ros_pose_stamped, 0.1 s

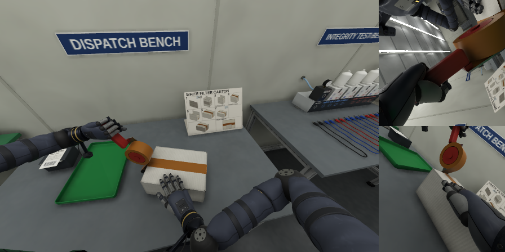R 308 97 831, 31 25 -92, 72 57 40, 30, tips 55 104 74, 27 144 97, 4 154 101, -18 145 97, -40 123 85. L 503 329 1076, 83 -55 3, 54 81 -23, 0, tips 36 -60 104, 19 -34 73, 5 -34 71, -9 -30 67, -20 -30 65. Base. Head 7 41. Camera 133 9 1411, 75 9 -66, 12 -99 0
right_pose: {position: {x: 0.3084, y: 0.0973, z: 0.8309}, orientation: {x: 0.424, y: 0.883, z: 0.182, w: 0.088}}
right_gripper: {position: 0.0300}
right_thumb: {thumb_x: 0.0551, thumb_y: 0.1039, thumb_z: 0.0741}
right_index: {index_x: 0.0268, index_y: 0.1439, index_z: 0.0967}
right_middle: {middle_x: 0.0044, middle_y: 0.1539, middle_z: 0.1014}
right_ring: {ring_x: -0.0176, ring_y: 0.1449, ring_z: 0.0973}
right_little: {little_x: -0.0400, little_y: 0.1230, little_z: 0.0852}
left_pose: {position: {x: 0.5027, y: 0.3289, z: 1.0762}, orientation: {x: 0.121, y: 0.685, z: -0.285, w: 0.660}}
left_gripper: {position: 0.0000}
left_thumb: {thumb_x: 0.0357, thumb_y: -0.0604, thumb_z: 0.1041}
left_index: {index_x: 0.0192, index_y: -0.0342, index_z: 0.0725}
left_middle: {middle_x: 0.0051, middle_y: -0.0336, middle_z: 0.0710}
left_ring: {ring_x: -0.0086, ring_y: -0.0301, ring_z: 0.0670}
left_little: {little_x: -0.0198, little_y: -0.0297, little_z: 0.0647}
base: {forward: 0.0000, left: 0.0000, turn_left: 0.000}
head: {pan: 0.120, tilt: 0.719}

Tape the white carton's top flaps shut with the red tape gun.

right_pose: {position: {x: 0.3070, y: 0.0953, z: 0.8204}, orientation: {x: 0.426, y: 0.888, z: 0.155, w: 0.076}}
right_gripper: {position: 0.0147}
right_thumb: {thumb_x: 0.0552, thumb_y: 0.1038, thumb_z: 0.0742}
right_index: {index_x: 0.0268, index_y: 0.1399, index_z: 0.1007}
right_middle: {middle_x: 0.0052, middle_y: 0.1408, middle_z: 0.1144}
right_ring: {ring_x: -0.0168, ring_y: 0.1390, ring_z: 0.1033}
right_little: {little_x: -0.0399, little_y: 0.1232, little_z: 0.0851}
left_pose: {position: {x: 0.5055, y: 0.3738, z: 1.0833}, orientation: {x: 0.101, y: 0.680, z: -0.304, w: 0.659}}
left_thumb: {thumb_x: 0.0344, thumb_y: -0.0628, thumb_z: 0.1026}
left_index: {index_x: 0.0202, index_y: -0.0450, index_z: 0.0544}
left_middle: {middle_x: 0.0037, middle_y: -0.0432, middle_z: 0.0578}
left_ring: {ring_x: -0.0117, ring_y: -0.0420, ring_z: 0.0491}
left_little: {little_x: -0.0237, little_y: -0.0405, little_z: 0.0459}
base: {forward: -0.0001, left: 0.0000, turn_left: 0.000}
